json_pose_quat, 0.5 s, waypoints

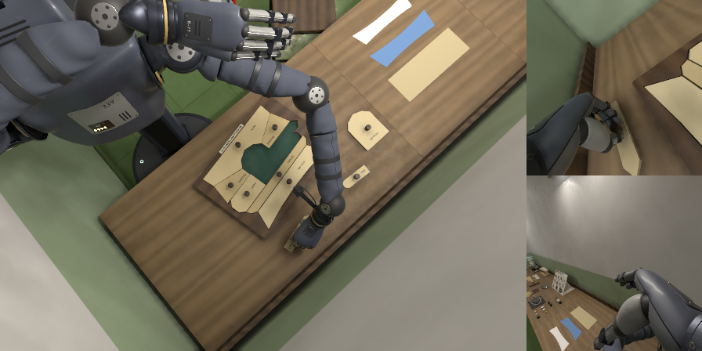R 211 352 699, -25 73 -64, 79 54 30, 96, tips 15 -12 123, 21 106 124, 4 106 125, -13 107 122, -28 104 102. L 574 333 35, 0 0 -100, -51 86 0, 11, tips 15 -36 124, 21 -62 125, 4 -61 125, -13 -55 122, -28 -57 109. Camera 524 212 1181, -15 8 -99, 43 91 1
{"right": {"position": [0.211, 0.352, 0.699], "rotation": [0.289, -0.367, -0.828, -0.312], "gripper": 0.096, "thumb": [0.015, -0.012, 0.123], "index": [0.021, 0.106, 0.124], "middle": [0.004, 0.106, 0.125], "ring": [-0.013, 0.107, 0.122], "little": [-0.028, 0.104, 0.102]}, "left": {"position": [0.574, 0.333, 0.035], "rotation": [0.002, 0.262, -0.965, 0.001], "gripper": 0.011, "thumb": [0.015, -0.036, 0.124], "index": [0.021, -0.062, 0.125], "middle": [0.004, -0.061, 0.125], "ring": [-0.013, -0.055, 0.122], "little": [-0.028, -0.057, 0.109]}}

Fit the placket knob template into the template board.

{"right": {"position": [0.210, 0.352, 0.699]}, "left": {"position": [0.527, 0.345, 0.083], "rotation": [0.001, 0.258, -0.966, 0.001], "gripper": 0.000, "thumb": [0.016, -0.048, 0.120], "index": [0.021, -0.055, 0.123], "middle": [0.004, -0.055, 0.123]}}
